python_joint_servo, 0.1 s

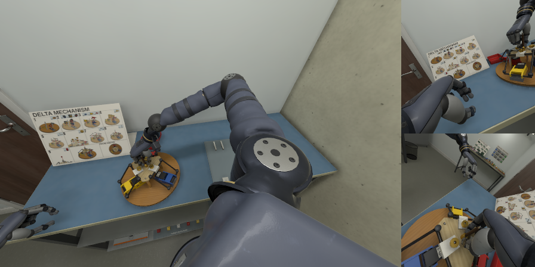R joints 88 59 -112 106 94 -32 -10, 496 -196 124, -8 5 -100, 61 79 -1, 1, tips 15 35 124, 16 59 125, 7 44 66, -9 41 58, -21 40 53. L joints 44 39 -51 74 106 -44 -40, 611 144 101, -1 -47 -88, -68 65 -34, 16, tips 15 -31 124, 24 -62 125, 6 -63 125, -10 -40 66, -21 -39 59. Torso joints 801. Base. Head -55 46. Camera 96 -67 664, 40 -57 -72, -82 -57 0
right.servo_j([1.538, 1.031, -1.953, 1.849, 1.646, -0.561, -0.173])
right.gripper.move(0.001)
right.move_thumb(0.015, 0.035, 0.124)
right.move_index(0.016, 0.059, 0.125)
right.move_middle(0.007, 0.044, 0.066)
right.move_ring(-0.009, 0.041, 0.058)
right.move_little(-0.021, 0.040, 0.053)
left.servo_j([0.767, 0.682, -0.891, 1.284, 1.852, -0.775, -0.705])
left.gripper.move(0.016)
left.move_thumb(0.015, -0.031, 0.124)
left.move_index(0.024, -0.062, 0.125)
left.move_middle(0.006, -0.063, 0.125)
left.move_ring(-0.010, -0.040, 0.066)
left.move_little(-0.021, -0.039, 0.059)
torso.move(0.801)
base.move(0.000, 0.000, 0.000)
head.move(-0.968, 0.798)

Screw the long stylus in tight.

right.servo_j([1.525, 1.060, -1.946, 1.948, 1.244, -0.560, 0.397])
right.gripper.move(0.000)
right.move_thumb(0.017, 0.044, 0.121)
right.move_index(0.017, 0.050, 0.122)
right.move_middle(0.007, 0.044, 0.064)
right.move_ring(-0.010, 0.041, 0.058)
right.move_little(-0.021, 0.041, 0.052)
left.servo_j([0.769, 0.684, -0.891, 1.288, 1.851, -0.774, -0.701])
left.gripper.move(0.017)
left.move_thumb(0.015, -0.031, 0.125)
left.move_index(0.024, -0.063, 0.125)
torso.move(0.800)
